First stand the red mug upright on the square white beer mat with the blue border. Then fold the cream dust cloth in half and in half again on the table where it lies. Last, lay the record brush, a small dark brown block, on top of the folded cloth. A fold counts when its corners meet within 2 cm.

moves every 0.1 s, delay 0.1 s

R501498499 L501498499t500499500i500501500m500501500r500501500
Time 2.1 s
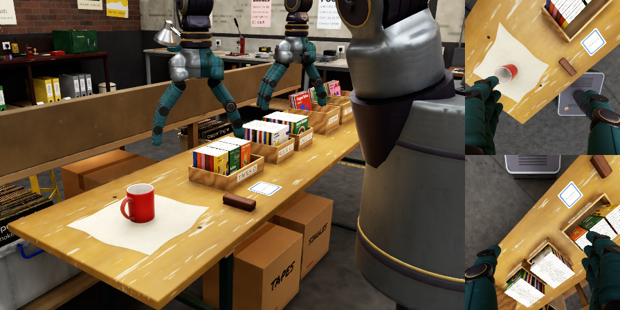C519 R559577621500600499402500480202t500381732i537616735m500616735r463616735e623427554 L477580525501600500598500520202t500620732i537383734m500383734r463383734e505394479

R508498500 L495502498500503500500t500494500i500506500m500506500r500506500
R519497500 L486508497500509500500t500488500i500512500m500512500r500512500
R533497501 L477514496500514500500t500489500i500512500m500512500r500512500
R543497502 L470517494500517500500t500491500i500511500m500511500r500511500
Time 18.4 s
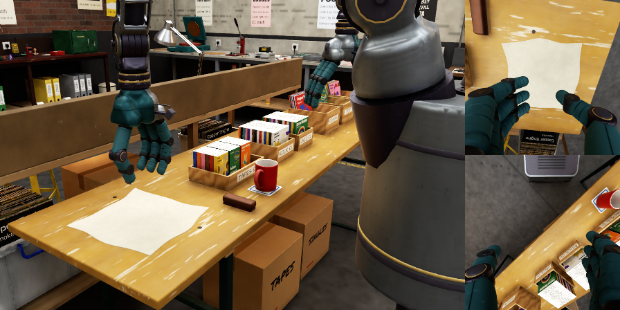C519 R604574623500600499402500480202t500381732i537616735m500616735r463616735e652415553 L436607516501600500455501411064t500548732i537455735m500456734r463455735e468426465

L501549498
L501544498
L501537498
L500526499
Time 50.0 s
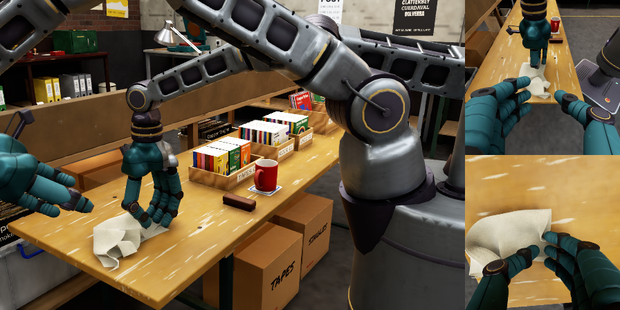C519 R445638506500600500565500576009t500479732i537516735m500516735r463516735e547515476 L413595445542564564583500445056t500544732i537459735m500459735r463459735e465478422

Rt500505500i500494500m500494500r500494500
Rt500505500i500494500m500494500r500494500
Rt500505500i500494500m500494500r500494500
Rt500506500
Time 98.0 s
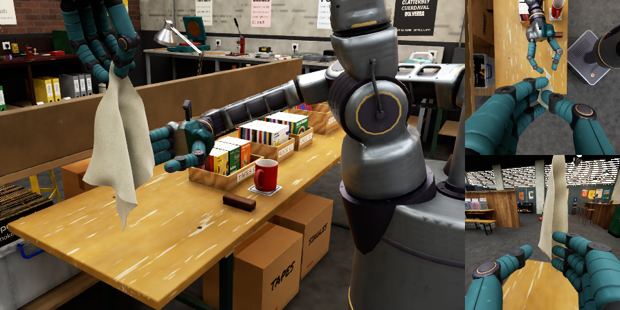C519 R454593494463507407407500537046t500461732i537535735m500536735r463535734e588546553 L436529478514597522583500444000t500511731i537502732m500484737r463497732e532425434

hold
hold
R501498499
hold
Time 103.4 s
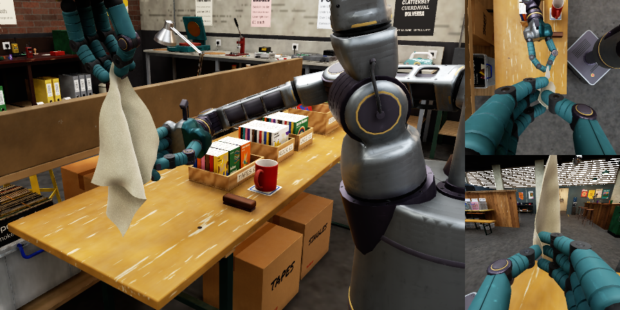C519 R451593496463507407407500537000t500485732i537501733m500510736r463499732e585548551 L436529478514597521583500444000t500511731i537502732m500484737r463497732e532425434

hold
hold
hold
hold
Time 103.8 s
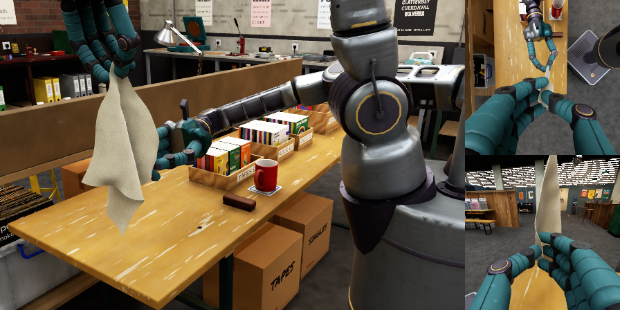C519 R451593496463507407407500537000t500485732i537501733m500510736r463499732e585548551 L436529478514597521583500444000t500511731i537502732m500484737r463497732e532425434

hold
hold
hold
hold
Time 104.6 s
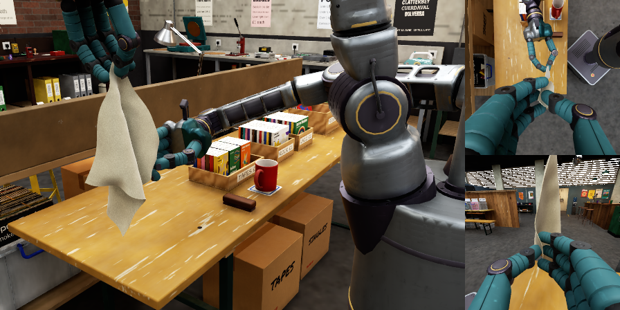C519 R451593496463507407407500537000t500485732i537501733m500510736r463499732e585548551 L436529478514597521583500444000t500511731i537502732m500484737r463497732e532425434

hold
hold
hold
hold
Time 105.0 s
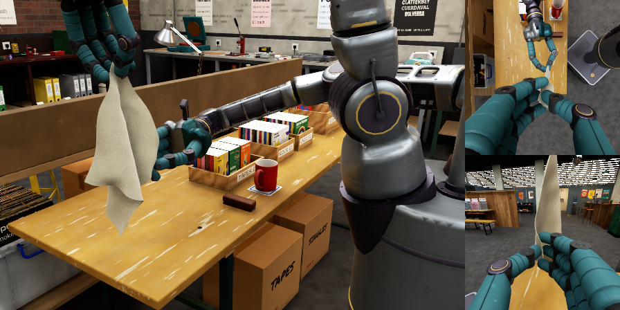C519 R451593496463507407407500537000t500485732i537501733m500510736r463499732e585548551 L436529478514597521583500444000t500511731i537502732m500484737r463497732e532425434

hold
hold
hold
hold
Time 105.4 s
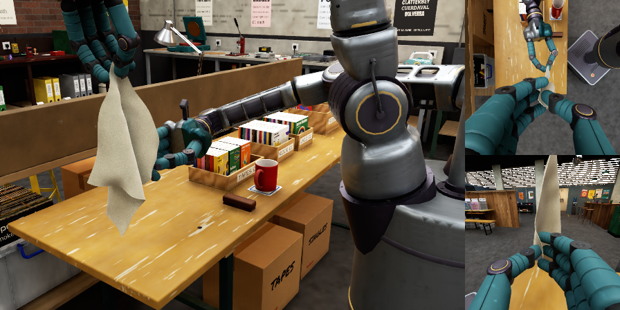C519 R451593496463507407407500537000t500485732i537501733m500510736r463499732e585548551 L436529478514597521583500444000t500511731i537502732m500484737r463497732e532425434

hold
hold
hold
hold
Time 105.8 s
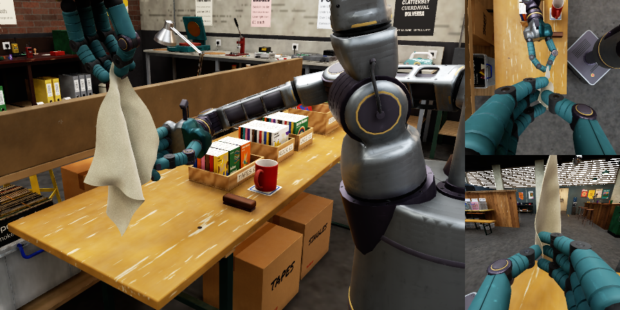C519 R451593496463507407407500537000t500485732i537501733m500510736r463499732e585548551 L436529478514597521583500444000t500511731i537502732m500484737r463497732e532425434

hold
hold
hold
R505494500504502499500 L500501492502500499500
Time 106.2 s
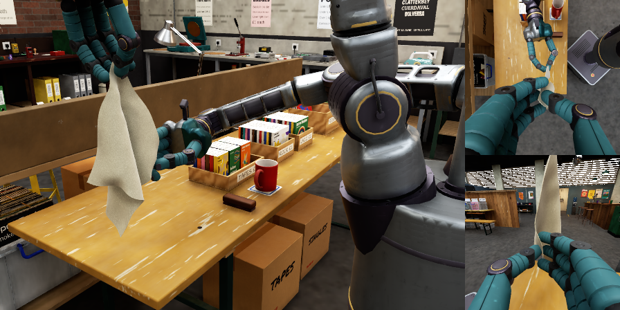C519 R451593496463507407407500537000t500485732i537501733m500510736r463499732e585548551 L436529478514597521583500444000t500511731i537502732m500484737r463497732e532425434

R509490501508504498500 L499504484505500497500
R513485502512505497500 L499507477507500495500
R515484502515506495500 L498510473508500495500
R515482503516506495500 L497512472508500495500
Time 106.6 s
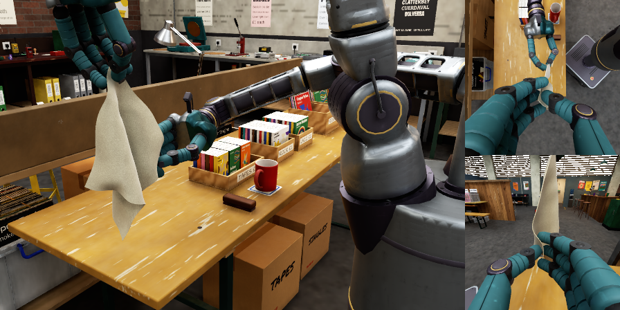C519 R454590496458519411409499542000t500485732i537500733m500510736r463499732e593536557 L435531472519594528583500444000t500511731i537502732m500484737r463497732e529426434

R516482504517506495500 L498512472508500494500
R516484503517506495500 L497512472508499494500
R516483502516506495500 L497512472508500494500
R516483501516505494500 L498512473507500495500
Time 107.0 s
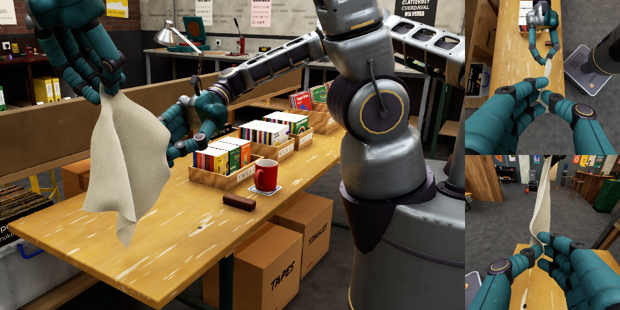C519 R460585498451541423414494551000t500485732i537500732m500510736r463499732e604509560 L434537461526588540583500445000t500511731i537502732m500484737r463497732e520430432

R515481500517505494500 L499513474507500495500
R513479498517504494500 L500515476508500494500
R512478495516503493500 L500518477508500494500
R510477492516502493500 L500521479508500494500
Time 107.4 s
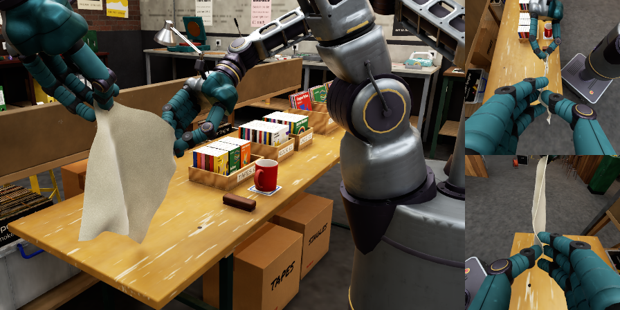C519 R465578499449561439418488556000t500485732i537500733m500510736r463499732e611482551 L433543451533580550583501444000t500511731i537502732m500484737r463497732e509435429

R509475491517501492500 L502522480508500494500
R509475490517501492500 L503522481508500494500
R509474490517502492500 L502521480508500494500
R510476490517502492500 L502521481508500494500e469528481
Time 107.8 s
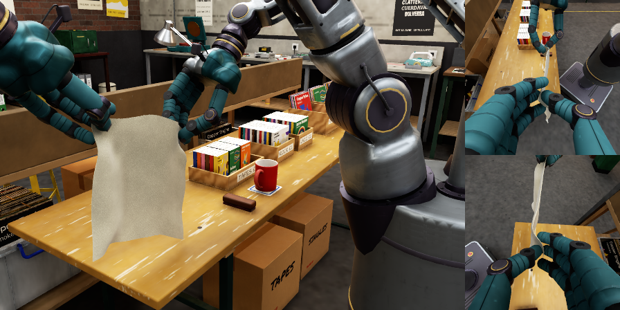C519 R469570496455578456419484556000t500485732i537500733m500510736r463499732e611459531 L433552443540570560583500444000t500511731i537502732m500484738r463497732e497444425

R509476490517502492500 L502521482508500494500
R508479491515502493500 L502518485507500495500
R506483493512502494500 L502514488506500496500
R504490497 L502507493
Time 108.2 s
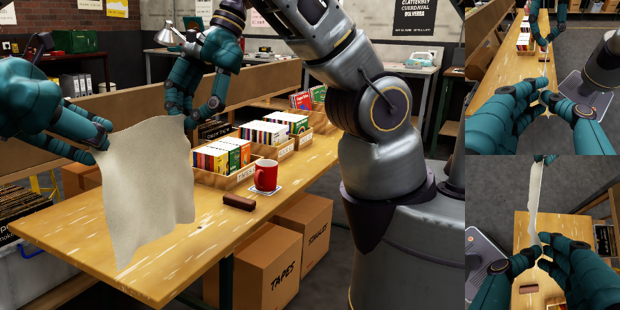C519 R473562493461589476419480555000t500485732i537501733m500510736r463499732e611444509 L433560436545558567583500444000t500511730i537502732m500484738r463497732e486454418

R502495499
R503499501501499500500
hold
hold
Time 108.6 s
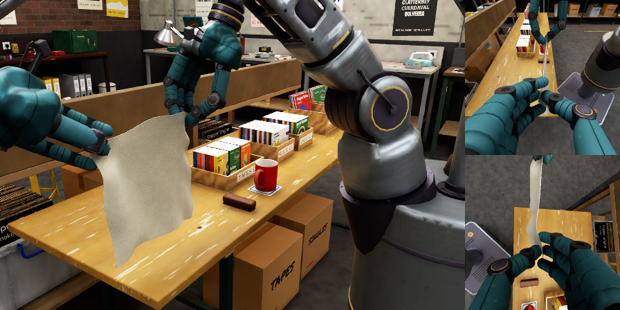C519 R473561493463591480419479555000t500485732i537501733m500510736r463499732e610441503 L434562436546557568583500444000t500511731i537502732m500484738r463497732e483457416

L500499498
hold
L501498499
R502498499
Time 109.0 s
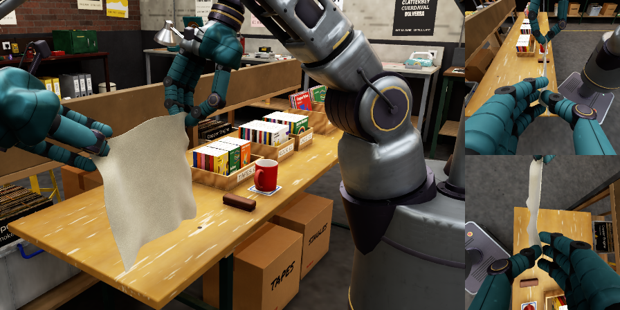C519 R473561493463591480419479555000t500485732i537502733m500510736r463499732e610441503 L433562435546557568583500444000t500511731i537502732m500484738r463497732e483457416

hold
hold
hold
hold
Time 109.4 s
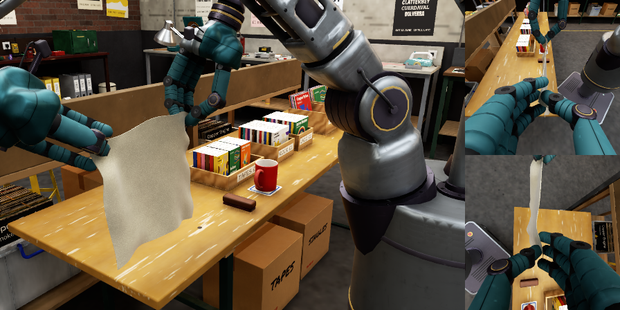C519 R473560493463591480419479555000t500485732i537502733m500510736r463499732e610441503 L434562435546557568583500444000t500511731i537502732m500484738r463497732e483457416

hold
hold
hold
hold
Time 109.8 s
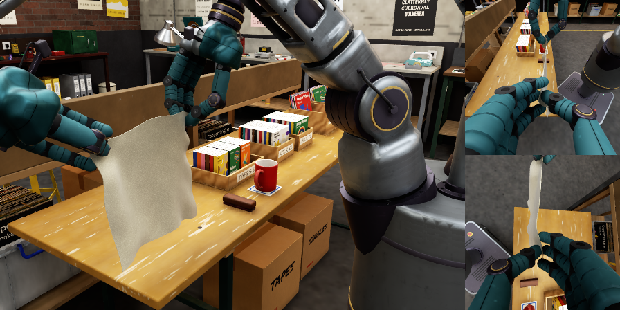C519 R473560493463591480419479555000t500485732i537502733m500510736r463499732e610441503 L434562435546557568583500444000t500511731i537502732m500484738r463497732e483457416

hold
hold
hold
hold
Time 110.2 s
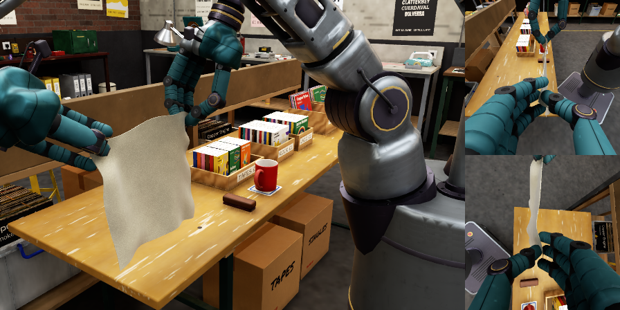C519 R473560493463591480419479555000t500485732i537502733m500510736r463499732e610441503 L434562435546557568583500444000t500511731i537502732m500484738r463497732e483457416

hold
hold
hold
hold
hold
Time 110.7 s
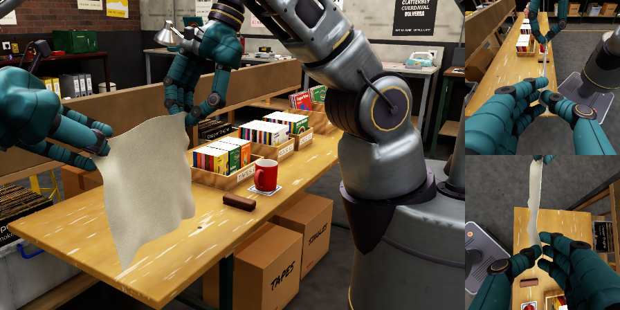C519 R473560493463591480419479555000t500485732i537502733m500510736r463499732e610441503 L434562435546557568583500444000t500511731i537502732m500484738r463497732e483457416

hold
hold
R500510503 L499506501
R497521506 L496514505
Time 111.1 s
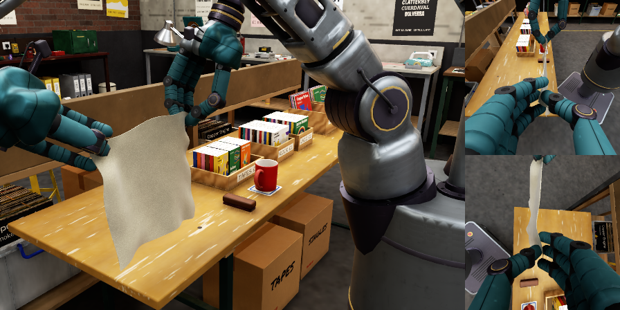C519 R473561493463591480419479555000t500485732i537502733m500510736r463499732e610441503 L433562435546557568583500444000t500511731i537502732m500484738r463497732e483457416

R491528511500499499500 L490520509
R486526514 L484520512499499500500
R481523516 L479519515498499499500
R477520518500500501500 L476517517
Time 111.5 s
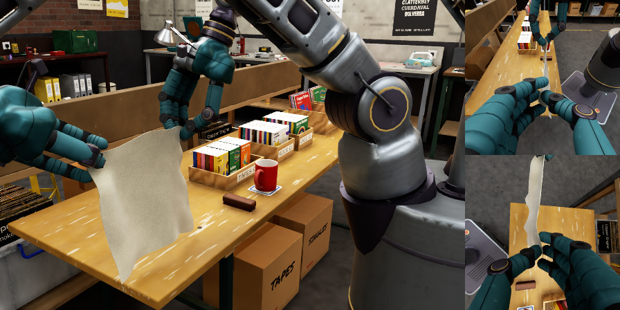C519 R468572498464591480418480554000t500485732i537502733m500510736r463499732e603447506 L428571440546557568583499445000t500511731i537502732m500484738r463497732e479462416

R475518519 L473517517498500500500
R474518519500500502500 L473517517499500500500
R474518519501500503500 L473516518499499499500
R474518520 L473516518
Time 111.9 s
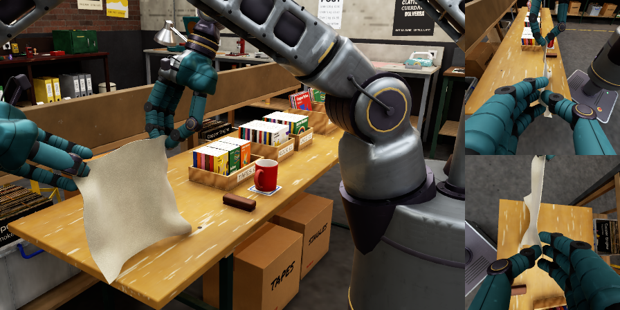C519 R457580506464591479418480554000t500485732i537502734m500510736r463499732e593457510 L417579448548557566582495444000t500511731i537502732m500484738r463497732e470473418

R474517519501501503500 L473516518499499500500
R473517519501501503500 L473515518499499500500
R473517519502500504500 L472515519499498500500
R473517519502500504500 L472515518499498500500
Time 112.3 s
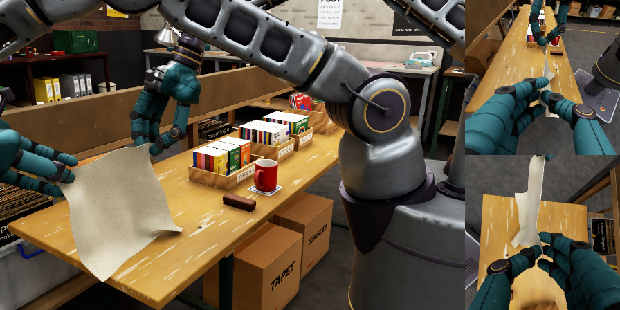C519 R445587514463591480418478554000t500485732i537502734m500510736r463499732e583468513 L405586456550557565582492444000t500511730i537502732m500484738r463497732e462486420

R474516519502501504500 L473515518
R474517519502501504500 L474515517500499500500
R476519517503500505500 L476518516501498501500
R480522515503500505500 L480521514502498503500
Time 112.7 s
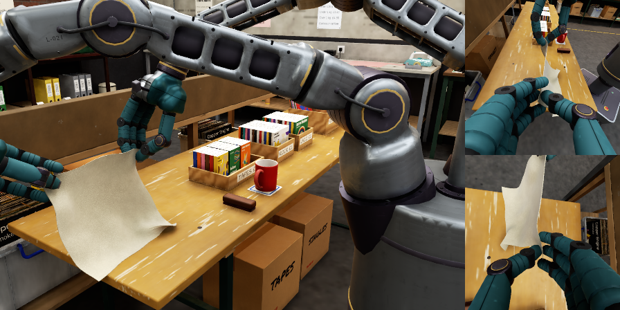C519 R433595521460590483419474553000t500485732i537502734m500510736r463499732e574481514 L393593464551558564582490444000t500510730i537502732m500484738r463497732e454503424

R488523510503501506500 L487521508504498506500
R495521506503501506500 L494519503505498508500
R500512502 L499511499504498506500
hold
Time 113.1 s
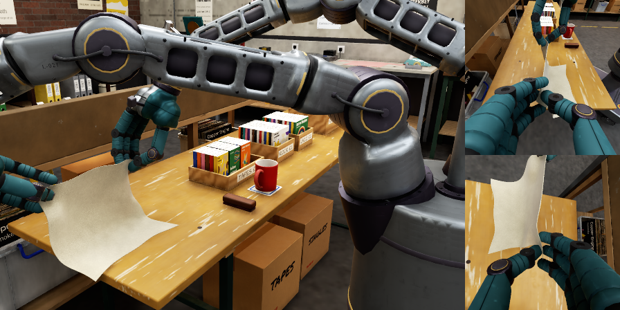C519 R427604525455588486421468552000t500485732i537502734m500510736r463499732e571488516 L387603468547558567583498444000t500510730i537502732m500483738r463497732e451513424

R502499500
L501497498
hold
hold
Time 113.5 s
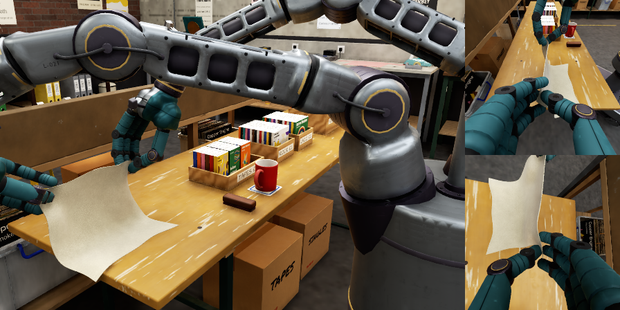C519 R427604525454588486422466552000t500485732i537502734m500510736r463499732e571488516 L387603468545558568583500445000t500510730i537502732m500483738r463497732e452512423

hold
hold
hold
hold
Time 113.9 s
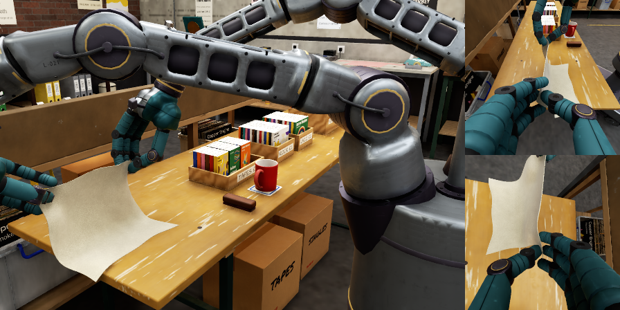C519 R427604525454588487422466552000t500485732i537502734m500510736r463499732e571488516 L387603467545558568584500445000t500510730i537502732m500483738r463497732e452511423

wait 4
R507504498501500503500 L507500495503501505500
R512508495503500505500 L514504492507501510500
R517510492504499506500 L519506488509500513500
R518509491504499507500 L520507487509499514500
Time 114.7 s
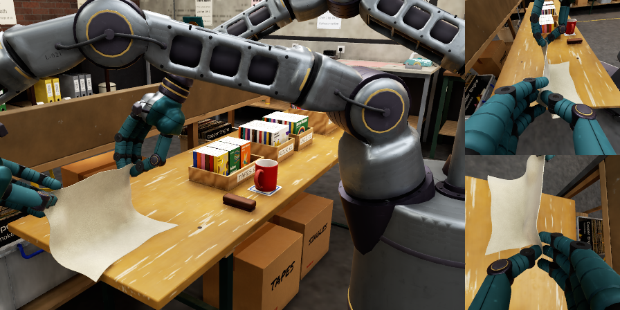C519 R429607524450586489423461551000t500485732i537502733m500510736r463499732e573485516 L390605466541557572582511444000t500509730i537502732m500483738r463497732e453506421

R520513491504500507500 L521509487508499515500
R521515491504500507500 L522511487508500514500
R521516490505500507500 L524513485508501513500
R522516489505500507500 L525515485508501512500
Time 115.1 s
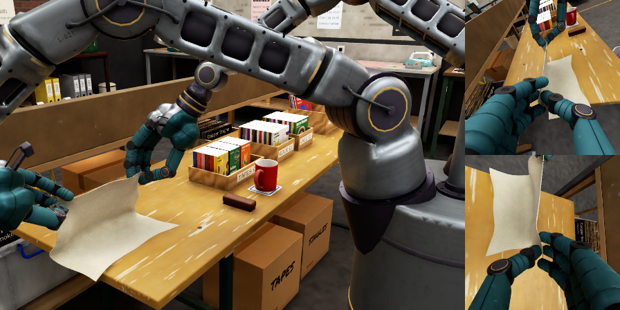C519 R437612521440580495428450548000t500485732i537502733m500510736r463499732e579477517 L398610462528554579578535448000t500509730i537502732m500483738r463497732e459495413

R523517488505499507500 L526516484507500512500
R524518489505499507500 L527516484507500512500
R523518489504500506500 L526516485506500511500
R522519489504500505500 L525519485506500509500
